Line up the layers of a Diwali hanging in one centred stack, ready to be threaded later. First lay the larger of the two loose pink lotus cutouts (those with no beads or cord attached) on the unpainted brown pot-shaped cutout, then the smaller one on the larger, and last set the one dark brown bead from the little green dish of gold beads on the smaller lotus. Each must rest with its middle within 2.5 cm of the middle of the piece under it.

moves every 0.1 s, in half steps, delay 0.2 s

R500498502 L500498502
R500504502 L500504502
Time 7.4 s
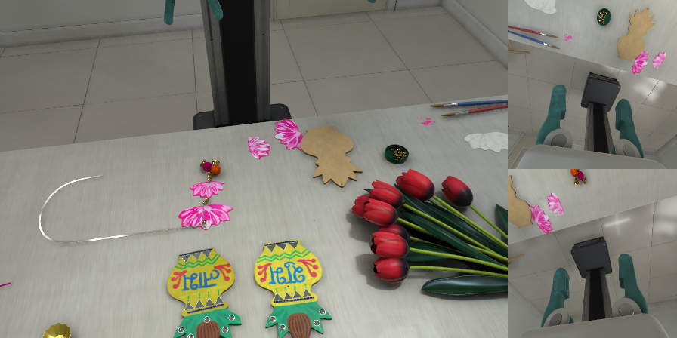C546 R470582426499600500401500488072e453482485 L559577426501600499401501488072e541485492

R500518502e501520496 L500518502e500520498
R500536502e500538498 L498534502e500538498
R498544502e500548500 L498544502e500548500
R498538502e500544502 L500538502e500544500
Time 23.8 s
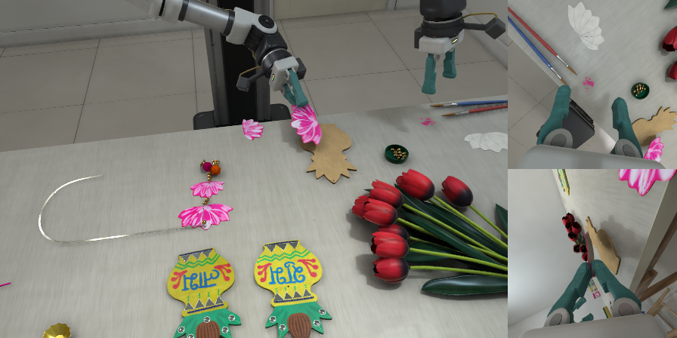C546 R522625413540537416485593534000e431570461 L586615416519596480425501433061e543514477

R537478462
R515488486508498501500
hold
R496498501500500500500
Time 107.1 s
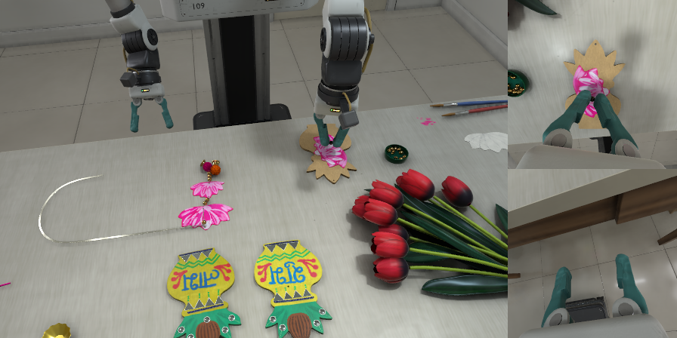C546 R436651432508577436401500488065e413536475 L533631393499599488403501523006e533548472

L500508502
L500516502
L502520500
L502518500
L502514502
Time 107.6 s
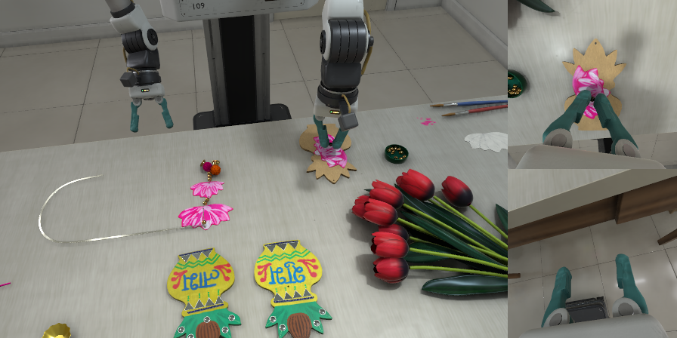C546 R436651432508577436401500488065e413536475 L533633393499599488403501523006e533548472

L500508502
hold
hold
hold
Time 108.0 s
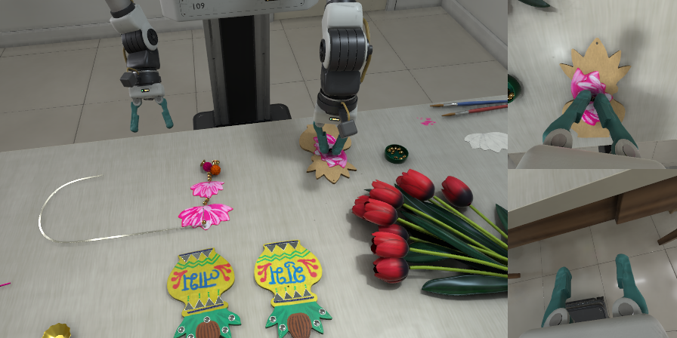C546 R436651432508577436401500488065e413536475 L533636393499599488403501523006e533550471

L502498502500500500507
hold
hold
hold
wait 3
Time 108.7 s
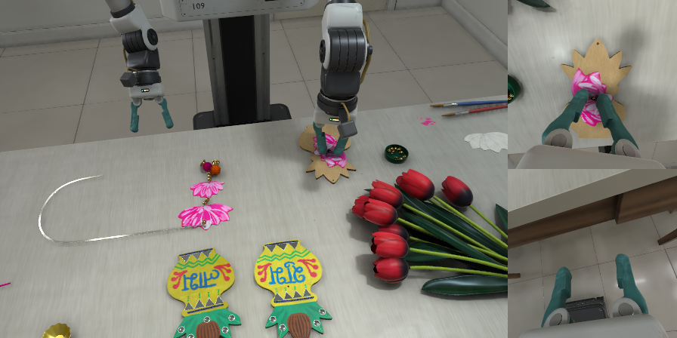C546 R436651432508577436401500488065e413536475 L533636393499599488403501523013e533551471

hold
L502492502500500500509
L502486502
L500482502
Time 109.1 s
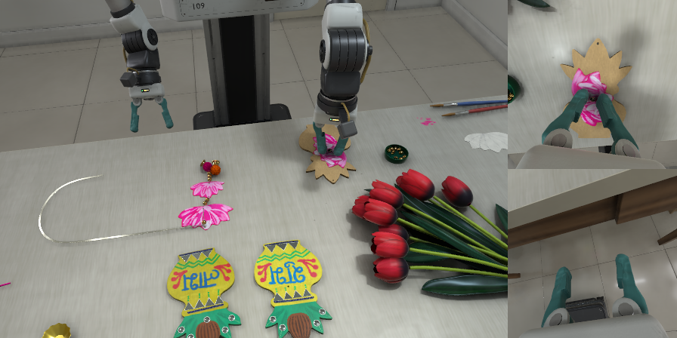C546 R436651432508577436401500488065e413536475 L533636393499599488403501523013e533551471

L500480500498500502527
L500472502494500501500
L499464506489500502500
L498458514485500504500
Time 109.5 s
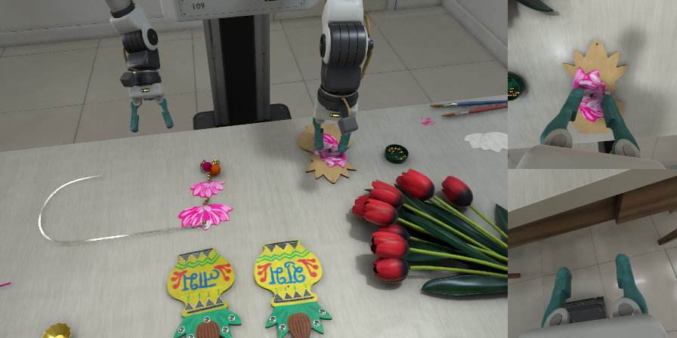C546 R436651432508577436401500488065e413536475 L533633393498599488403501523036e533549471

L500458520485500503529
L508460536487500504500
L517462552489500502500
L527466566491500503500
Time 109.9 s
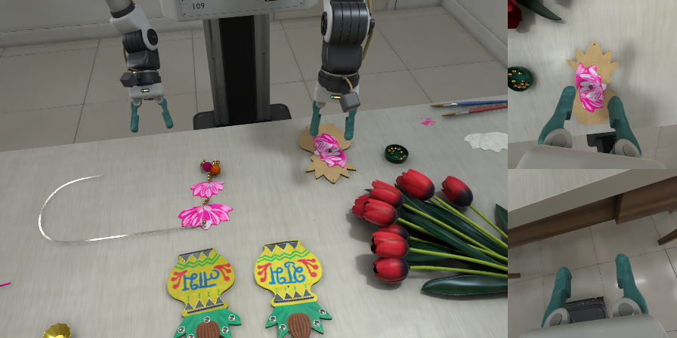C546 R436651432508577436401500488065e413536475 L532626395497598479403502523057e534538477

L530468572491500503500
L531470577493500503500
L529470576493500503500
L527470576493500503500
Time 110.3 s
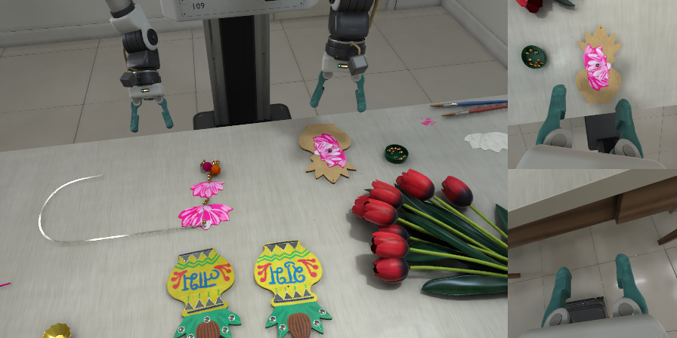C546 R436651432508577436401500488065e413536475 L537619407495596471403502523072e537525488

L526470572494500501500
L518480548
hold
hold
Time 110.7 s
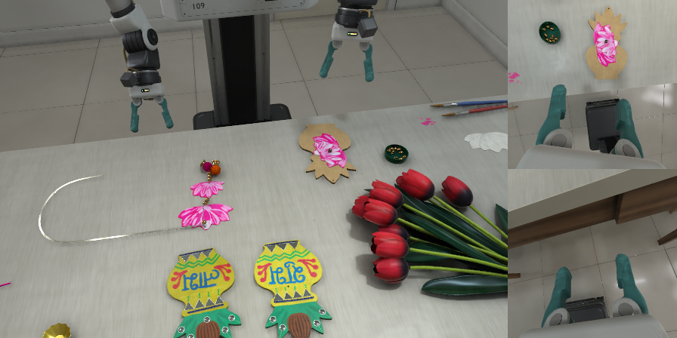C546 R436651432508577436401500488065e413536475 L543613422494594466403502522072e540514501

hold
hold
hold
hold
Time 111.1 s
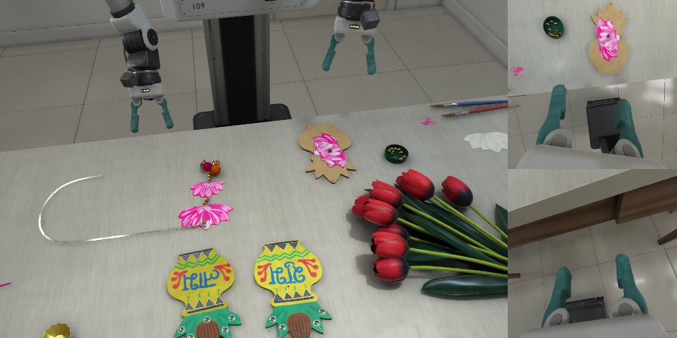C546 R436651432508577436401500488065e413536475 L543612424494594466403502523072e540513503

hold
hold
hold
hold
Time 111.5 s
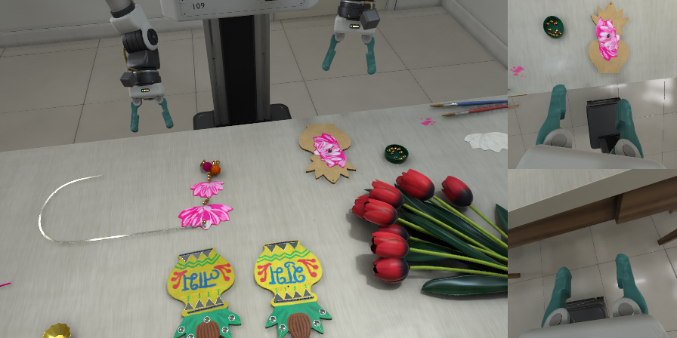C546 R436651432508577436401500488065e413536475 L543612424494594466403502523072e540513503

hold
hold
hold
hold
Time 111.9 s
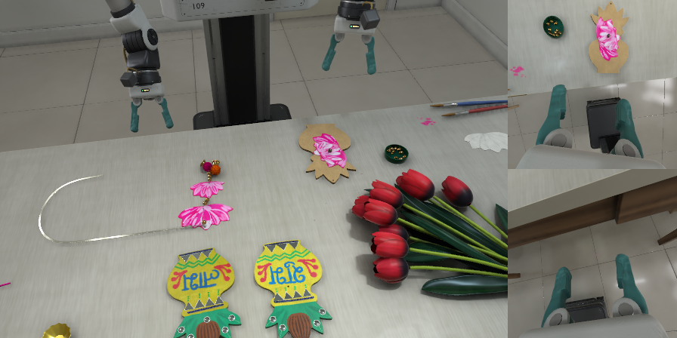C546 R436651432508577436401500488065e413536475 L543612424494594466403502523072e540513503

done
